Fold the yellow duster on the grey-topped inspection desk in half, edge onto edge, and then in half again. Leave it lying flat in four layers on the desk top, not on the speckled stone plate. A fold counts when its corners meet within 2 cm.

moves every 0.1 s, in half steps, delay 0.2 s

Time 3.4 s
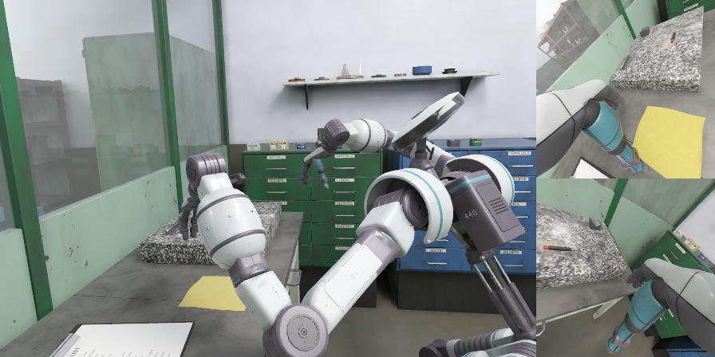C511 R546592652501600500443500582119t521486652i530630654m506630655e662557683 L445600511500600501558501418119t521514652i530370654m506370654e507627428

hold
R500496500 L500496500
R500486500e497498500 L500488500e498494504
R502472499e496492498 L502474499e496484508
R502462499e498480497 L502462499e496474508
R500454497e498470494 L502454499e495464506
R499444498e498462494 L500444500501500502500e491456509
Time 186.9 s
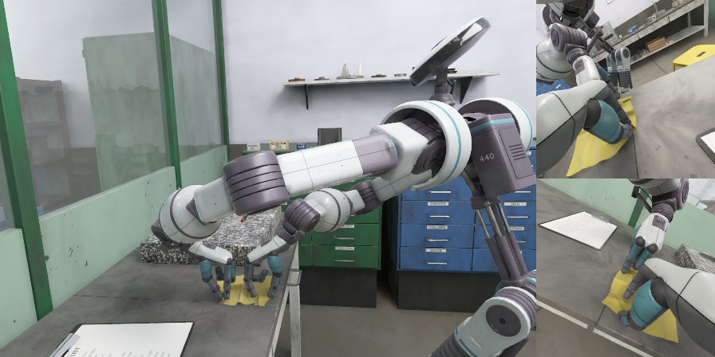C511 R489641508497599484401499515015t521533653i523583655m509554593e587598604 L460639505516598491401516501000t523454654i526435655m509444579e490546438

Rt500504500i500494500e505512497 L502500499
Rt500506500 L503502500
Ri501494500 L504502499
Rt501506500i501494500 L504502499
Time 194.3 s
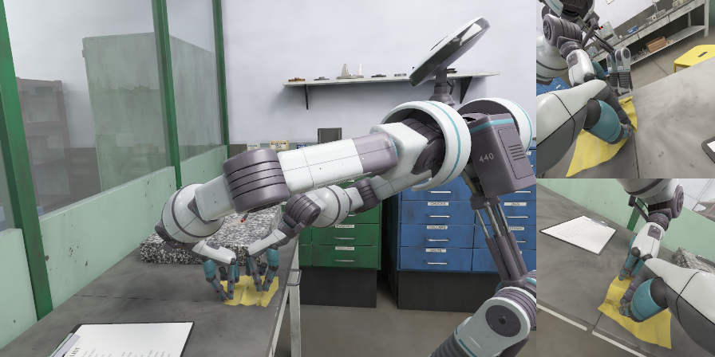C511 R489636508496599484401498515000t520548653i526566655m509554592e586596605 L463639505516598491401516501000t523454654i526435655m509444579e490544437

Rt501509497i501493497
Rt500501499i499503500m500500496
Ri499504501m500500498
Rm500500501
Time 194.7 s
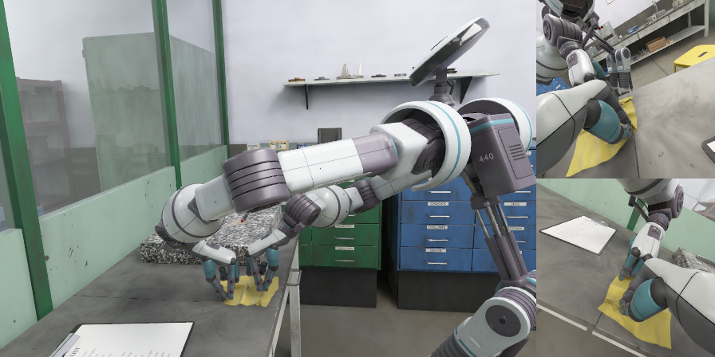C511 R489636508496599484401498515000t520548653i527562654m509554588e586596605 L463639505516598491401516501000t523454654i526435655m509444579e490544437

Rt501504499i500502500
hold
hold
hold
Ri500503500
Rt501503499
hold
hold
hold
hold
Rm500500499
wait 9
Ri500504501
Rt500503499
hold
Ri500503500
hold
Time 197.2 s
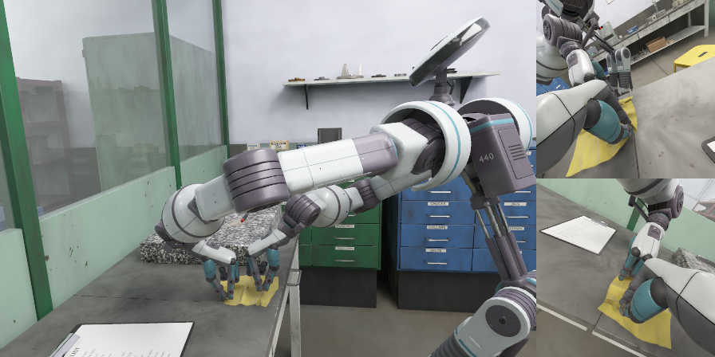C511 R489636508496599484401498515000t519548653i527563655m509554588e586596605 L463639505516598491401516501000t523454654i526435655m509444579e490544437

hold
Ri500503500m500500499
R497502500498496504500 L496500501
R492504496491486514500e522520516 L490500503
R487510495485478523500 L484500504
R487516495478474528500 L481500504
R486520498477476526500 L481500504
R489522498477478519500e546540523 L487500502
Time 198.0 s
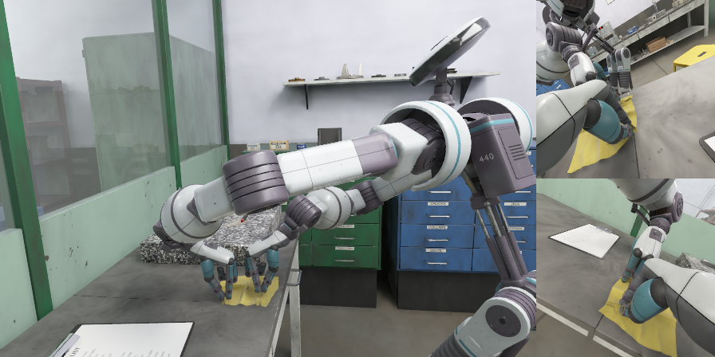C511 R486637507487596477401488505000t519548653i527563655m509554587e592601610 L461639505516598491401516501000t523454654i526435655m509444579e490546439

R490518500482482513500e539542506
R496516501e530540493
R501512502t501508499i500498499e520530490 L503500500
R507510500t501512497i501493497m500500498 L504500499
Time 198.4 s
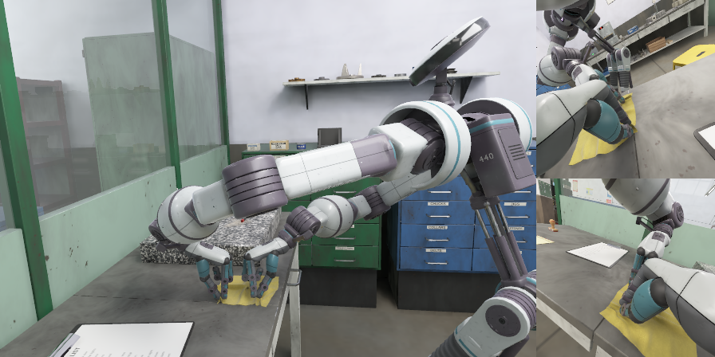C511 R484641505481591463403477494000t519548653i527563655m509554587e598607612 L458639506516598491401516501000t523454654i526435655m509444579e489547439

R515510497t502515496i501489495m500500496 L510502497
R521508495t502514496 L516502496
R530508493m500500496 L524500495
R534508493i500488495m500500497 L527500493
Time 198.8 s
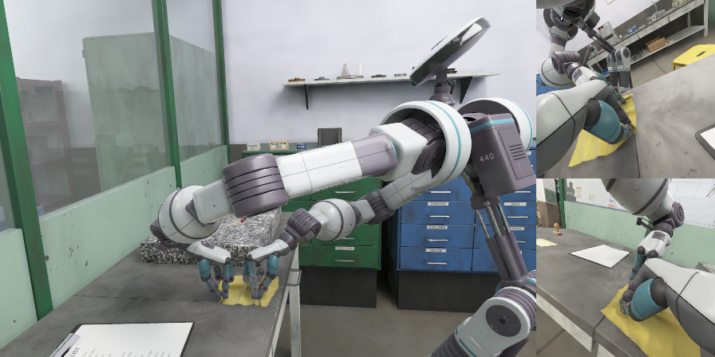C511 R486641505480590461403476494000t519552652i528564655m509555584e601611612 L460639506516598491401516501000t523454654i526435655m509444579e490546438

R534508493t503513496i500487495m500501497 L529500492
R531508492m500501498 L527500493
R528510495t504514496m500501498 L522500496
R522510496 L515500497
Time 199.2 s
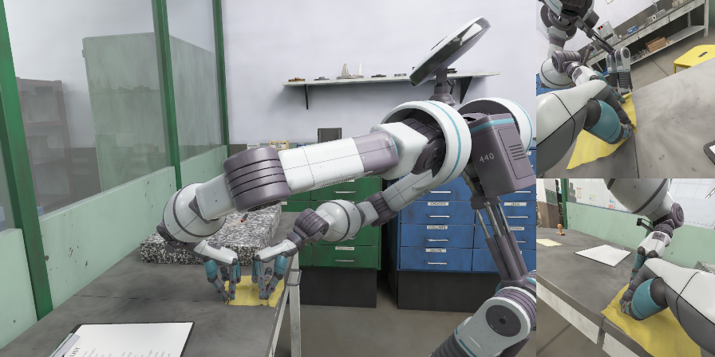C511 R492641504480590461403476494000t518552652i526564655m509555580e605613613 L466639504516598491401516501000t523454654i526435655m509444579e491541436

R515506497i502486495 L510500497
R508500497
R502492499
R500480500t505515496
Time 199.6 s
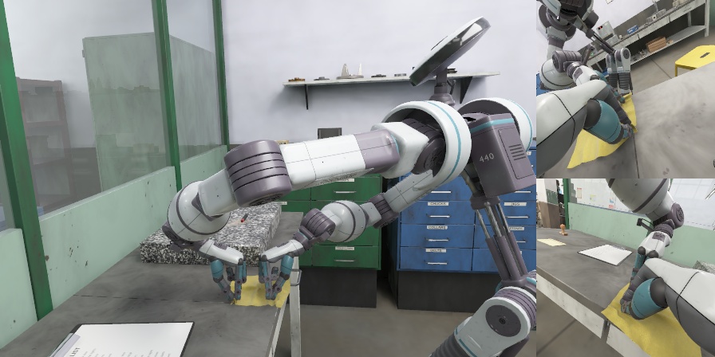C511 R495641503480590462403475494000t518552653i526564655m509556579e606614613 L469639504516598491401516501000t523454654i526435655m509444579e491540435

R500476500
R500484500
hold
Rt503501500i499502501m500500501
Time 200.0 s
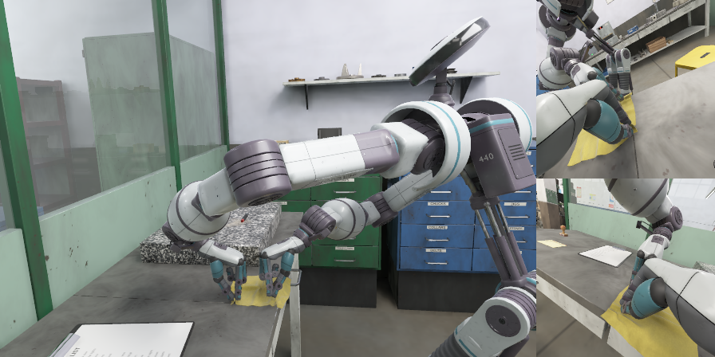C511 R496638503480590462403476494000t518551654i526563655m509556579e605613614 L469639504516598491401516501000t523454654i526435655m509444579e491540435

R500500500t503499499m500499506
Ri500502500m500499509
Ri500501500m500499509
Ri500501500m500500507
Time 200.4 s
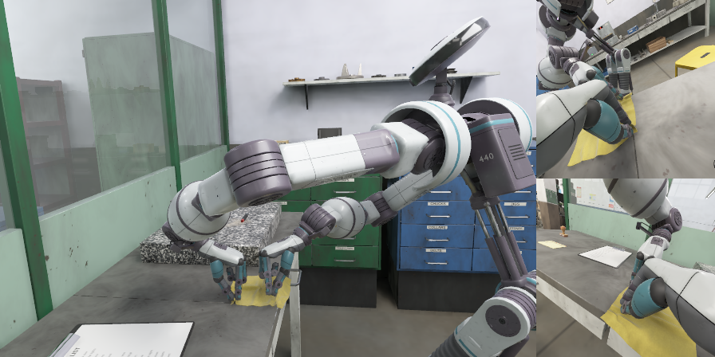C511 R496637503480590462403476494000t518550653i525565655m509555582e605613614 L469639504516598491401516501000t523454654i526435655m509444579e491540435

hold
Rm500500503
hold
hold
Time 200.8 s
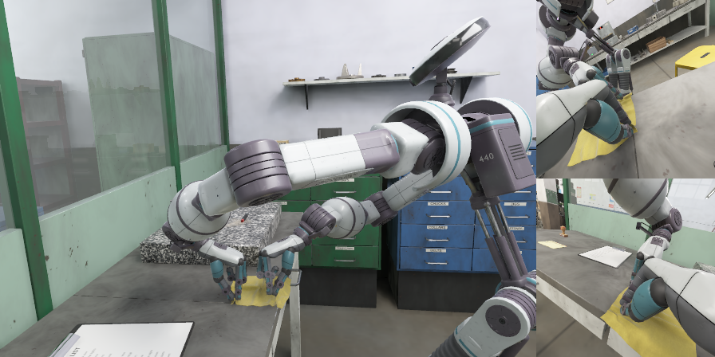C511 R496637503480590462403476494000t519548653i526563655m509554592e605613614 L469639504516598491401516501000t523454654i526435655m509444579e491540435

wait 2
Rt502502499
hold
Ri500502500
Rt502503499m500500499
Rm500500498
Rt502504499i500502500
Rm500500498
Rm500500498
Rt502503499
Ri501503500
hold
Rm500500499
hold
Rt501503499m500500498
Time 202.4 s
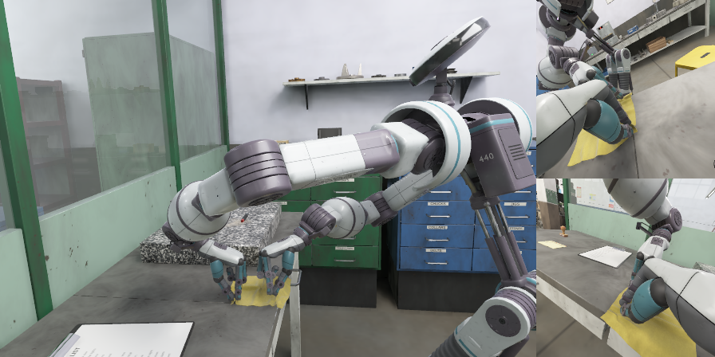C511 R496637503480590462403476494000t519548652i528562655m509554587e605613614 L469639504516598491401516501000t523454654i526435655m509444579e491540435

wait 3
Rm500500499
R503498500498498501500t501501499i501504501
R506494501495494506500t501491501i500514503m500500502 L500500500500500497500
R509488499490492510500t501478501i499527503m500500506 L500500500500500493500
R515488494487488512500t501474501i496527501m500500507 L498500501499500491500
R521490488485486513500i496522499e537526510 L498500501500500493500
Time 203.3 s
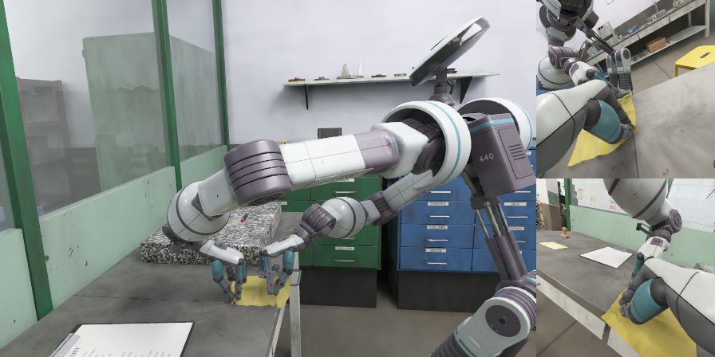C511 R496636503479589459404473492000t519543653i528567656m509554587e607613616 L469639503517598491402517501000t523454654i526435655m509444579e491540435

R524496485482486513500t500492499i496511497e548542498 L498500501500500493500
R524500483479486512500t501499500e550548491 L499500498500500493500
R522506486481488511500i499501499e545540495 L500500500500498493500
R518514487481488511500i499500500e541536492 L498500501500498493500
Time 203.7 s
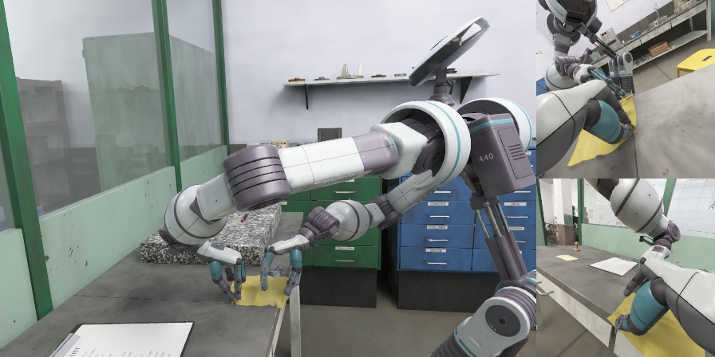C511 R500634500476582448408464487032t520522653i523593655m509554593e615620616 L469639504523597491403523501000t523454654i526435655m509444579e490543437

R512524486481488511500i499499500e534528493 L498500501499500491500
R506530488481488508500t500501500e522514499 L497502500500500493500
R501534492481488508500e511504505
R498536497485490506500t501501500i500499500e503498505
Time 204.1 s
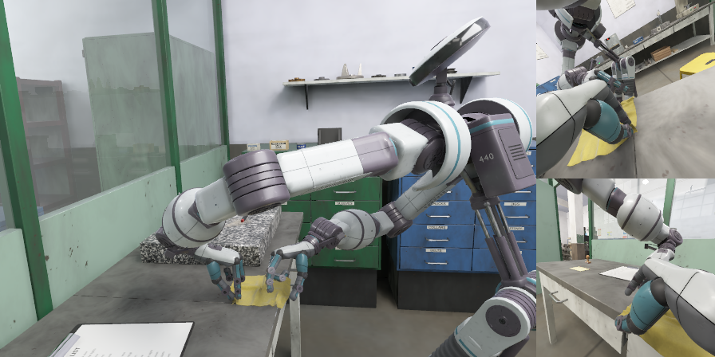C511 R504637497475573437412456484031t521522653i522594655m509554593e621625615 L469638504527596491404528500000t523454654i526435655m509444579e490545438

R493534500e497498502
R491522501e493496500
R494512499t500501500e496498501
Re500498500
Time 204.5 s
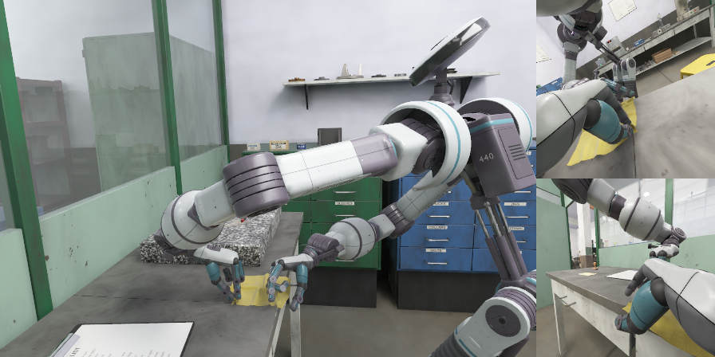C511 R503643495476566428415451483030t521523653i522593655m509554593e622625616 L468639504529595491404529500000t523454654i526435655m509444579e490546438

R500500500
hold
hold
hold
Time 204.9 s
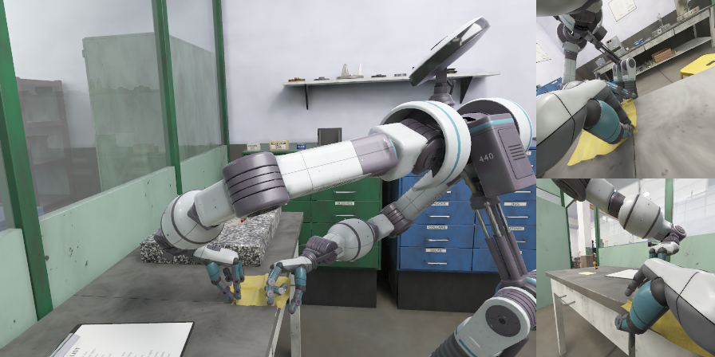C511 R503644495476566429415451483029t521524653i522593655m509554593e621625616 L468639504529595491404529500000t523454654i526435655m509444579e490546438

L503500500
hold
hold
hold
R491502501
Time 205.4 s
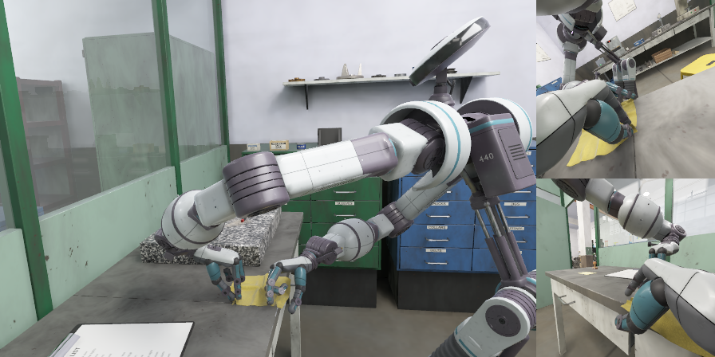C511 R503644495476566429415451483029t521524653i522593655m509554593e621625616 L469639504529595491404529500000t523454654i526435655m509444579e490546438

R484502504
R477500506
R477498506
R482490503
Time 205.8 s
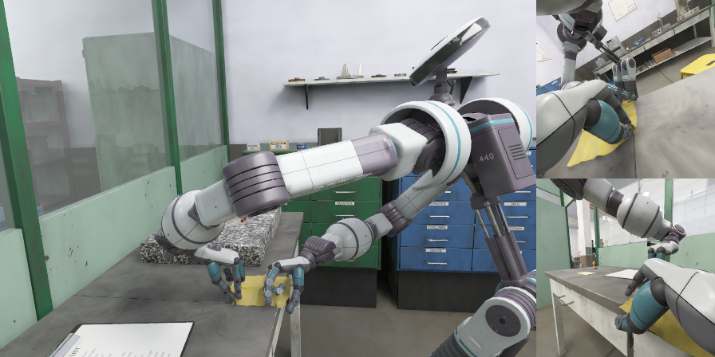C511 R500645496476566429415451483029t521524653i522593655m509554593e619623616 L469639504529595491404529500000t523454654i526435655m509444579e490546438

R490484500
R496480501
R497480502
R495480503
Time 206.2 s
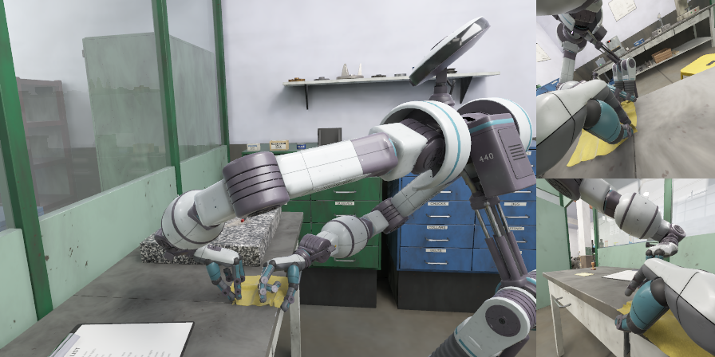C511 R498643496476566428415451483029t521524653i522593655m509554593e616621617 L469639504529595491404529500000t523454654i526435655m509444579e490546438

R494482502
R491484501
R490488500
hold
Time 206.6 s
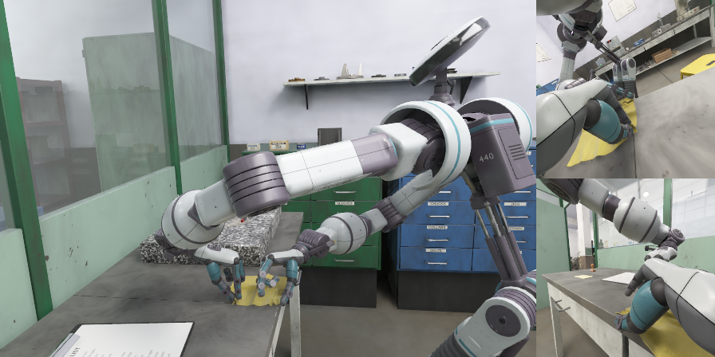C511 R496638497476566429415451483029t521524653i522593655m509554593e615619617 L469639504529595491404529500000t523454654i526435655m509444579e490546438

R497498500
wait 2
Rt500501500i500498500
Rt500505500i500494500
hold
Rt500505500i501494500
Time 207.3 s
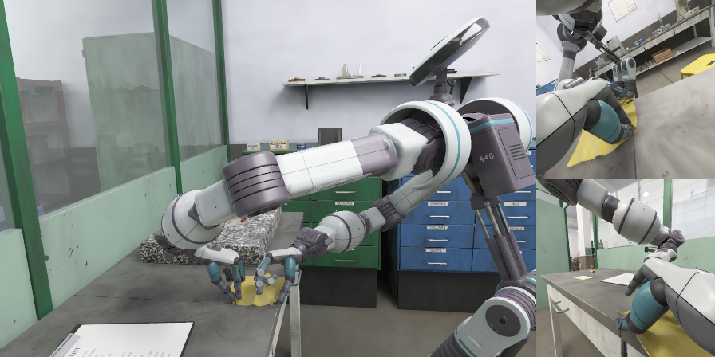C511 R495638497476566429415451483028t521524653i522592655m509554593e614618618 L469639504529595491404529500000t523454654i526435655m509444579e490546438

Rt500504500i501494500
Rt500504500i501494500
Rt500504500i501495500
Rt500504500i501495500
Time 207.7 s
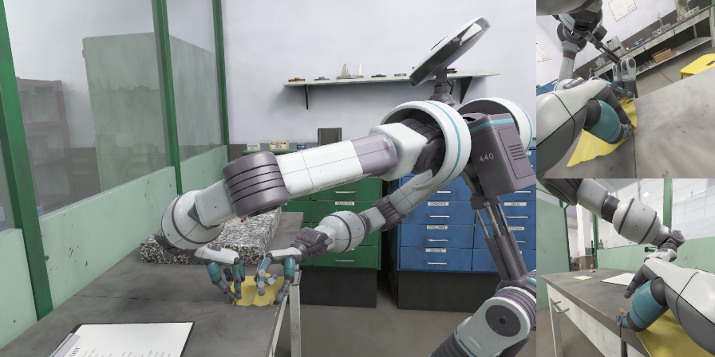C511 R495637497476566429415451483020t522529653i523585655m509554593e614618618 L469639504529595491404529500000t523454654i526435655m509444579e490546438

Rt500505500i500495500
Rt500505500i500495500
Rt500505500i500495500
Rt500505500i501495500
